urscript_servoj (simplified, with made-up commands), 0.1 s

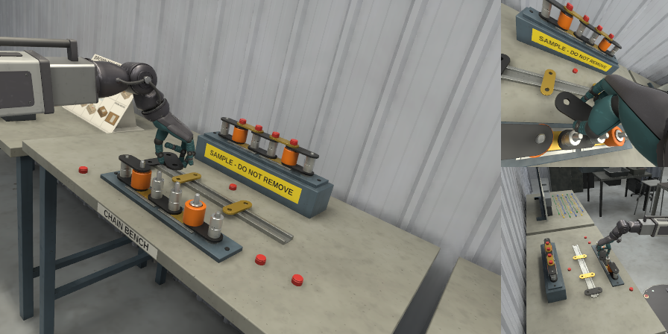R joints 2 96 64 -9 -59 23, 705 -24 973, 3 8 -100, 93 -36 0, 15, tips 13 22 124, 20 75 124, 5 29 74, -13 74 120, -28 85 105. Torso joints 617. Base. Camera 178 -720 1311, 73 59 -35, 68 -71 21
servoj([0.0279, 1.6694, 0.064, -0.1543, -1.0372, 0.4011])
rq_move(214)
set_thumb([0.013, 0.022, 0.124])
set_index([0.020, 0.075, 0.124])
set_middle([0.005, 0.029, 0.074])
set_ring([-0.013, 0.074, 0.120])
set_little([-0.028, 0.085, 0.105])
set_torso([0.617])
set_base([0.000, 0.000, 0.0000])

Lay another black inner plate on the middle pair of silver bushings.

servoj([0.1429, 1.6947, 0.047, 0.0911, -1.0498, -0.0037])
rq_move(255)
set_thumb([0.011, 0.052, 0.114])
set_index([0.020, 0.061, 0.122])
set_middle([0.005, 0.028, 0.074])
set_ring([-0.011, 0.055, 0.115])
set_little([-0.028, 0.086, 0.106])
set_base([0.000, 0.000, -0.0001])
